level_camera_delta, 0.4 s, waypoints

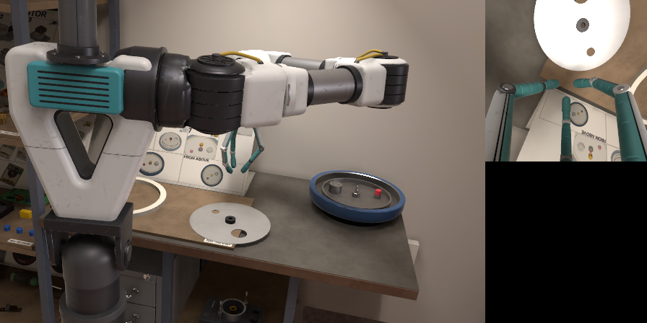R 25 513 1198, -5 100 6, -97 -6 22, 28, tips 0 -20 199, 18 11 200, -18 11 200. Base. Camera 633, 3 38 92, 100 -8 0

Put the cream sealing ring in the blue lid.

R342505488497478497501t500501500i501500500m500500500 B500500500
